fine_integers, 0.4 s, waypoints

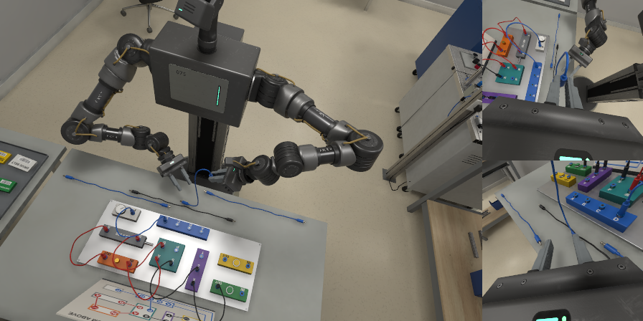R 350 23 892, 48 72 -50, 83 -55 0, 38. L 400 149 1121, -5 -73 -69, -100 6 0, 12. Base. Camera 885 224 1986, -56 0 -83, -24 96 16
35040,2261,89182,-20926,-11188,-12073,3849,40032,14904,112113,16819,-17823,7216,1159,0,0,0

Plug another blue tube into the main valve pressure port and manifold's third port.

35032,2323,89188,-20930,-11195,-12074,3849,40079,13829,116456,15332,-16391,8684,0,1,-2,-2
